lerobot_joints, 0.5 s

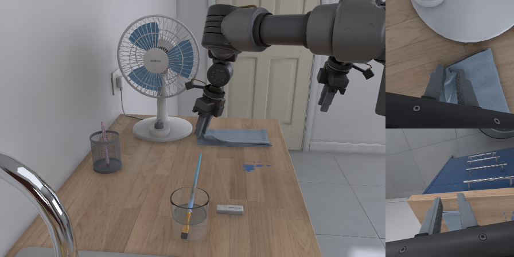R joints 113 -6 -116 131 -68 -8 -3, 385 -58 144, 26 -7 -96, -69 69 -24, 26. L joints 87 13 -111 65 -69 -11 159, 659 202 35, 24 17 -96, 27 -96 -10, 22. Torso joints 847. Camera -188 933 507, 71 -59 -38, -63 -77 0
{"right_j1.pos": 113.0, "right_j2.pos": -6.3, "right_j3.pos": -115.8, "right_j4.pos": 130.8, "right_j5.pos": -67.7, "right_j6.pos": -8.1, "right_j7.pos": -3.2, "right_grip.pos": 23, "left_j1.pos": 87.0, "left_j2.pos": 12.7, "left_j3.pos": -111.0, "left_j4.pos": 65.4, "left_j5.pos": -69.0, "left_j6.pos": -10.7, "left_j7.pos": 159.1, "left_grip.pos": 20, "t1.pos": 846.8}

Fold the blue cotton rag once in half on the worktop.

{"right_j1.pos": 113.0, "right_j2.pos": -6.3, "right_j3.pos": -115.8, "right_j4.pos": 130.9, "right_j5.pos": -67.7, "right_j6.pos": -8.2, "right_j7.pos": -3.1, "right_grip.pos": 23, "left_j1.pos": 90.6, "left_j2.pos": 12.7, "left_j3.pos": -110.4, "left_j4.pos": 68.5, "left_j5.pos": -72.2, "left_j6.pos": -9.3, "left_j7.pos": 161.8, "left_grip.pos": 27, "t1.pos": 847.1}
